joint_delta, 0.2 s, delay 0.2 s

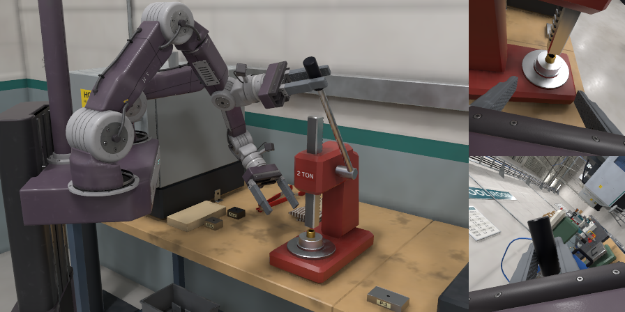R joints -42 35 107 -109 92 -1, 550 -82 570, 81 -55 22, -35 -74 -57, 29. L joints 30 73 89 77 54 -151, 511 206 142, 40 -68 -61, -83 -56 8, 100. Torso joints 889. Camera 255 -1234 723, 8 96 -28, 100 -8 -1

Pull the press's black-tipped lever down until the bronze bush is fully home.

R504566646554595863471 L500499503502499498500
